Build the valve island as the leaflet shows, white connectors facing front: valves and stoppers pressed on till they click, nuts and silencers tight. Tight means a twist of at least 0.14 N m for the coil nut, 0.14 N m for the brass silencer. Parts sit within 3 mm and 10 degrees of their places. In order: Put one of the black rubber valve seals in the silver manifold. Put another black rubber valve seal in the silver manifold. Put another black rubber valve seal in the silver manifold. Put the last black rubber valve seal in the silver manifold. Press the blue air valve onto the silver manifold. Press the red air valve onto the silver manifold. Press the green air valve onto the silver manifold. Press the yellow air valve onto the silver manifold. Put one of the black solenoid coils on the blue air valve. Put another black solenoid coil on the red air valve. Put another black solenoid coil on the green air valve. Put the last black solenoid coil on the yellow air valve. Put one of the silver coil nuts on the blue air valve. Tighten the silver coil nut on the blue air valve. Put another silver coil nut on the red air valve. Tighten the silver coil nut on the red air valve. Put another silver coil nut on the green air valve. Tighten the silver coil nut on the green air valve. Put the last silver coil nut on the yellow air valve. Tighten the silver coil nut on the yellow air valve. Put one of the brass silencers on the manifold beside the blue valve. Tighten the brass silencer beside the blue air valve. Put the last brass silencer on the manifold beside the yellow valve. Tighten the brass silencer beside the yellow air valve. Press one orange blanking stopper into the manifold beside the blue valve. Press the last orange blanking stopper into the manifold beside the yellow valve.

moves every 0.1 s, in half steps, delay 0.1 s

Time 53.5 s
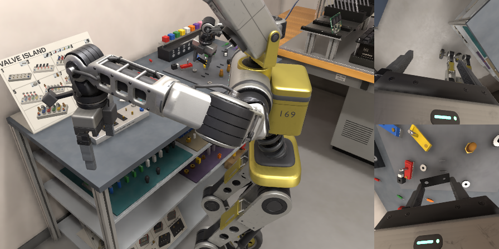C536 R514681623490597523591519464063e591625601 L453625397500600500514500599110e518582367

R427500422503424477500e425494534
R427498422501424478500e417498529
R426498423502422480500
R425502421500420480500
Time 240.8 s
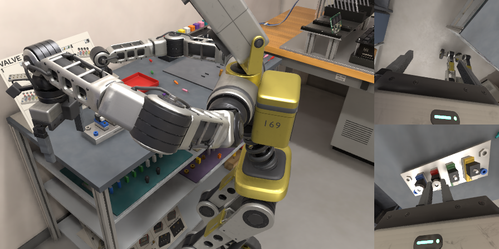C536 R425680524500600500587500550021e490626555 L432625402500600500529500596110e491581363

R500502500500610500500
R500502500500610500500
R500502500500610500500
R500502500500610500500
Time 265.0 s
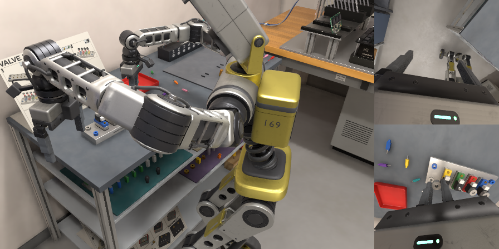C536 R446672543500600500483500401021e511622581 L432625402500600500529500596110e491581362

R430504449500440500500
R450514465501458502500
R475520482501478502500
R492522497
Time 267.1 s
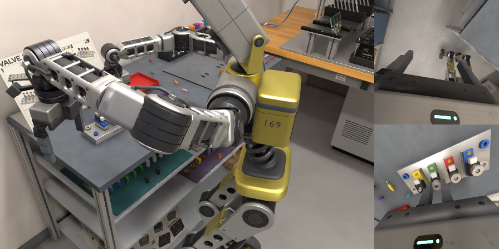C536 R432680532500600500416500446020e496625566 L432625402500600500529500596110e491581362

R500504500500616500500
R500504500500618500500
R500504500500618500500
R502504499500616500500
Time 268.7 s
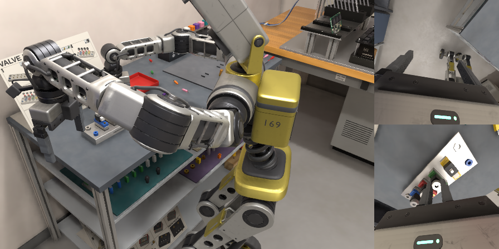C536 R432680533499600501600501507020e496627566 L432625402500600500529500596110e491581362

R504502498497616499500
R504502498500608500500
R504502498500568500500
R504502498499524498500
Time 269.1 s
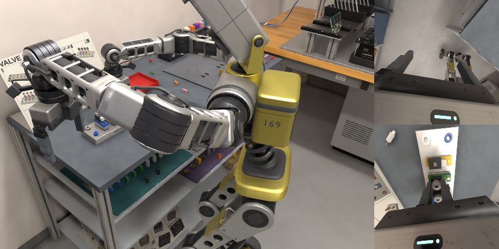C536 R432680533499600500578501438020e497628566 L432625402500600500529500596110e491581362

hold
hold
R504502498500500500515
R504502498500500500509
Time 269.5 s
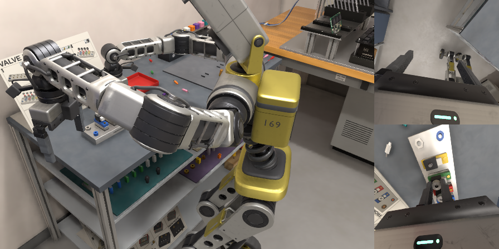C536 R432681533499600500571501430028e497628566 L432625402500600500529500596110e491581362

hold
hold
R500500500499492498500
R500500500499454498500
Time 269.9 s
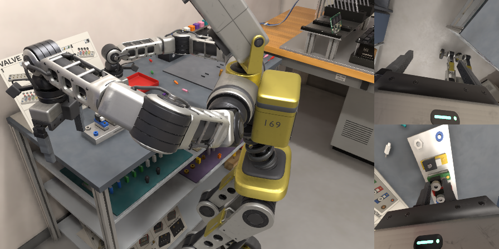C536 R433681532500600500572500430029e497628566 L432625402500600500529500596110e491581362

R499498498500412500500
R497498499500394500500
R500498500500390500500
R500498500500388500500
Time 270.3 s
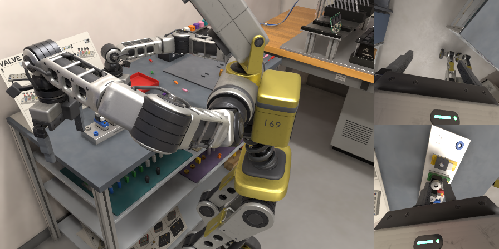C536 R433680532500600500599500488029e496628566 L432625402500600500529500596110e491581362

R499498503500388500500
R498500501500390500500
R500500500500390500500
R500500500500390500500
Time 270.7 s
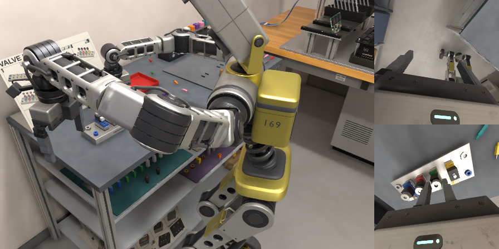C536 R433680533500600500574500567029e496627566 L432625402500600500529500596110e491581362

R500500500500390500500
R500500500500390500500
R500500500500390500500
R498500501500390500500
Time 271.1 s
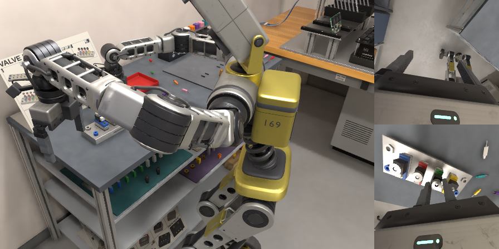C536 R432680533500600500499500600029e496626566 L432625402500600500529500596110e491581362

R498500501500388500500
R500500500500388500500
R500498500500390500500
R500498500500390500500
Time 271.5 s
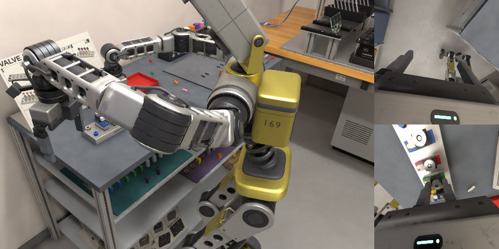C536 R432680533500600501424500566029e496626566 L432625402500600500529500596110e491581362

R500500500500390500500
R500500500500390500500
R500500500499390498500
R502500499499390498500
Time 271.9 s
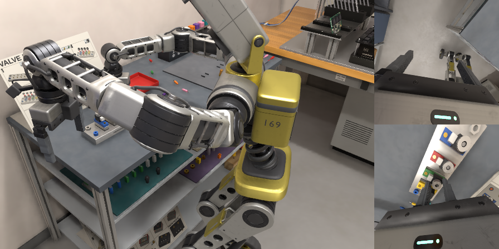C536 R432680533500600500403500477029e496625566 L432625402500600500529500596110e491581362

R501498497500390500500
R500498500500390500500
R501500502500388500500
R500500500500388500500
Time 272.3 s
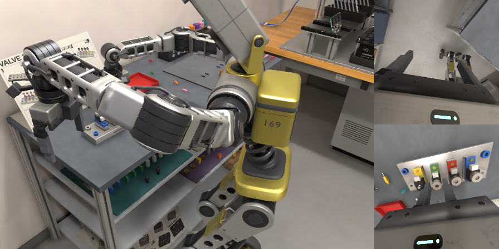C536 R432680532500600500453500412029e496625566 L432625402500600500529500596110e491581362

R500500500500398500500
R500500500500436500500
R500500500500478500486
hold
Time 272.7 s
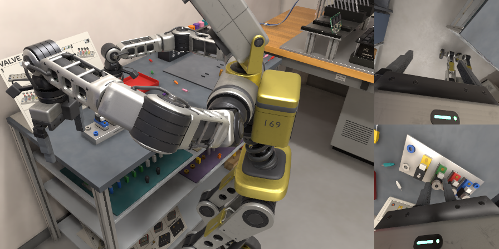C536 R432680532500600500501500400029e496625566 L432625402500600500529500596110e491581362

hold
hold
R499500498500508500494
R499500498500546500500
R497500499500588500500
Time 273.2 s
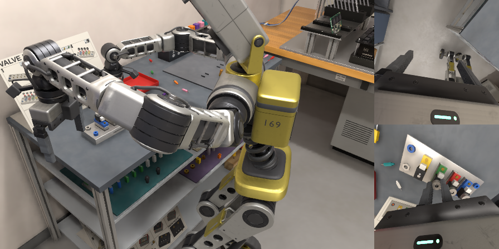C536 R432680532500600500498500400020e496625566 L432625402500600500529500596110e491581362

R498500501500608500500
R498498501500610500500
R498498501500610500500
R501498502501610502500e498494501
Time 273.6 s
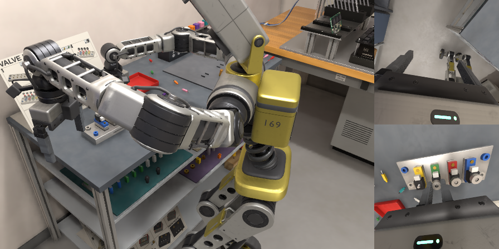C536 R432680532500600500424500435020e496626566 L432625402500600500529500596110e491581362

R501498502501610502500
R501498502500610500500
R501498502500612500500
R501498502500612500500
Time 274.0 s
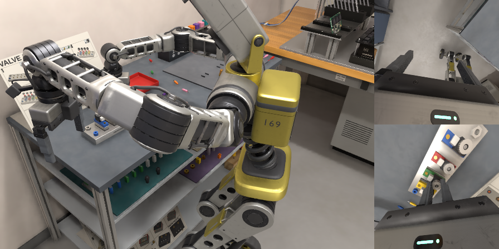C536 R432680532500600500401500514020e496625566 L432625402500600500529500596110e491581362

R503498501500610500500
R503498501500610500500
R503500501500610500500
R504500500500610500500
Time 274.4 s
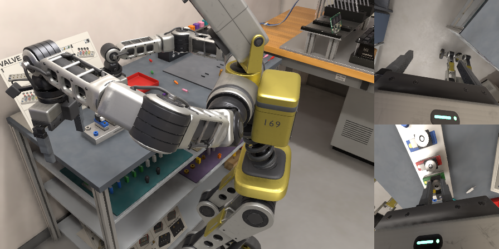C536 R432680533499600500436500577020e496626566 L432625402500600500529500596110e491581362

R504500500499610498500
R504500500499610498500
R504500500499610498500
R504500498499610498500
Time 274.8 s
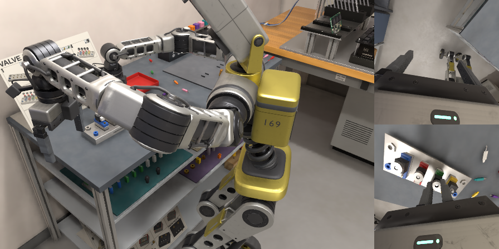C536 R432680533499600500525500597020e496627566 L432625402500600500529500596110e491581362

R504500498499610498500
R503500497499610498500e503498501
R503500497500610500500
R503500497498610501500
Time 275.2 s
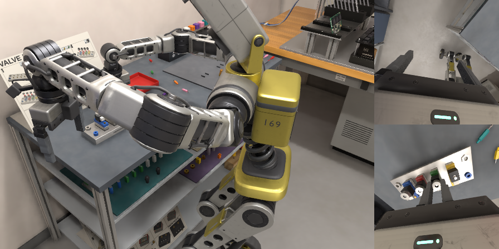C536 R432680533500600501589500545020e496626566 L432625402500600500529500596110e491581362

R503500497498610501500
R503500497498610501500
R501500497498610501500
R500500496498602501500
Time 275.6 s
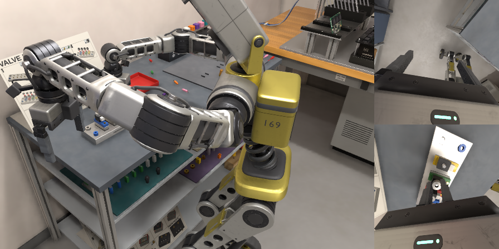C536 R432680533500600501596501474020e496627566 L432625402500600500529500596110e491581362

R500500496500562500500
R501500497500522500500
R499500498498504501500
hold
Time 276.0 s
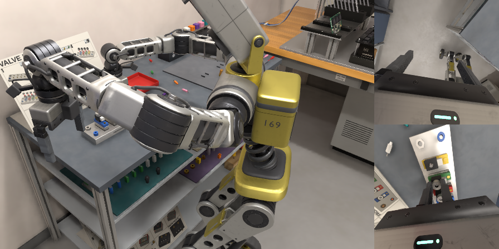C536 R432680533500600501572501431020e496628566 L432625402500600500529500596110e491581362

R499500498500498500515
R499500498500498500509
hold
R500500500
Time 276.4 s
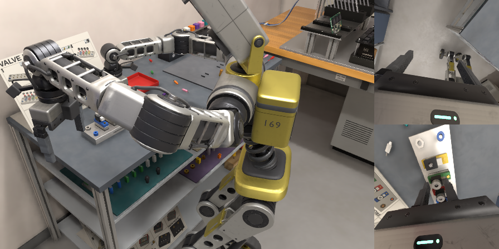C536 R432680532500600501573500431033e496628565 L432625402500600500529500596110e491581362

R500500500500492500500
R500500500500454500500
R500500500500412500500
R501500502500394500500
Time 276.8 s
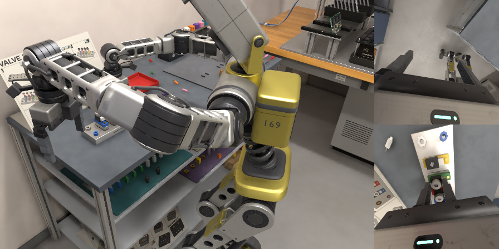C536 R432680532500600500582500443029e496627565 L432625402500600500529500596110e491581362

R501500502500390500500
R500500500500388500500
R500500500500388500500
R500500500500390500500
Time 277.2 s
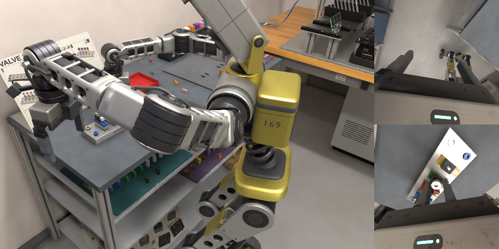C536 R432680533500600500597500522029e496627566 L432625402500600500529500596110e491581362

R501500502500390500500
R500500500500390500500
R500500500500390500500
R500500500500390500500
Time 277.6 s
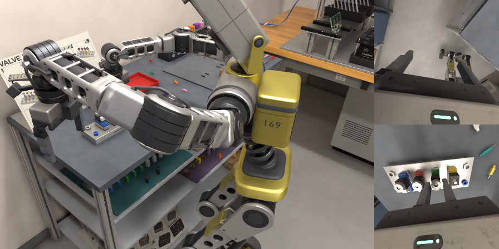C536 R432680533500600500539500592029e496626566 L432625402500600500529500596110e491581362

R500500500500390500500
R500500500500390500500
R500500500500388500500
R500502500500388500500
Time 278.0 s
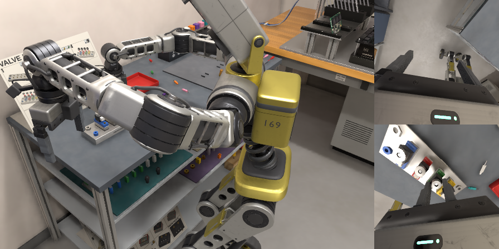C536 R432680533500600500457500590029e496626566 L432625402500600500529500596110e491581362

R500502500500390500500
R500500500500390500500
R500498500500390500500
R500500500500390500500
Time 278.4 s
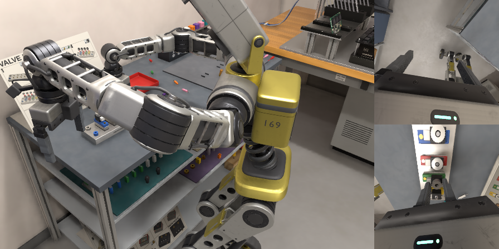C536 R432680533500600500404500527029e496626566 L432625402500600500529500596110e491581362

R500500500500390500500
R500498500500390500500
R500498500500388500500
R499500498500388500500
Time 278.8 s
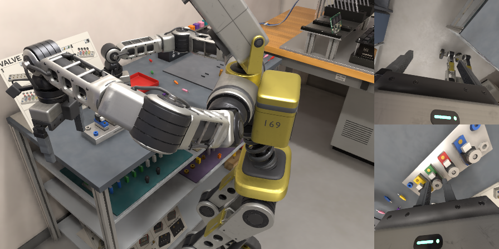C536 R432680533500600500410500455029e496626566 L432625402500600500529500596110e491581362

R499500498500390500500
R500500500500390500500
R501500502500398500500
R500500500500436500500
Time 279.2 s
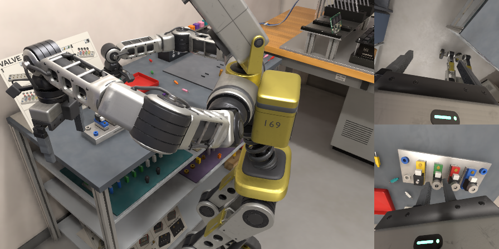C536 R432680532500600500474500403029e496625566 L432625402500600500529500596110e491581362

R500500500500478500486
hold
hold
hold
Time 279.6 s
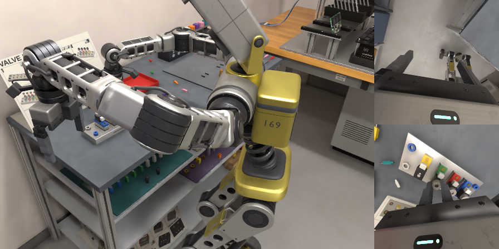C536 R432680532500600500503500400020e497625566 L432625402500600500529500596110e491581362

R500500500502508499494
R500500500502548499500
R500500500500590500500
R500500500500608500500
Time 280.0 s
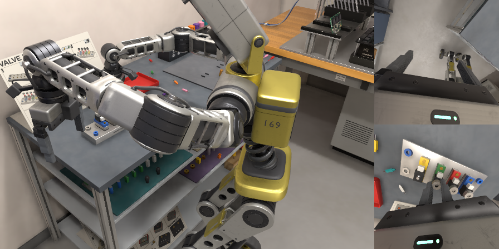C536 R432680532500600500477500403020e496625566 L432625402500600500529500596110e491581362

R500500500500612500500e500496500
R500500500500612500500
R500500500500612500500
R501500502500612500500
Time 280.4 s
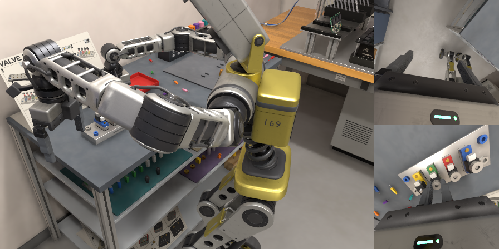C536 R432680532500600500412500453020e496625566 L432625402500600500529500596110e491580362

R501500502500612500500
R501500502500612500500
R500500500500612500500
R502500499500614500500
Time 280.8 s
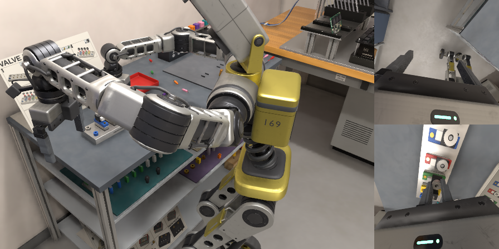C536 R432680533500600500411500545020e496626566 L432625402500600500529500596110e491581362

R502500499500614500500
R503502501500612500500
R502502499500612500500
R502502499500612500500e497496499
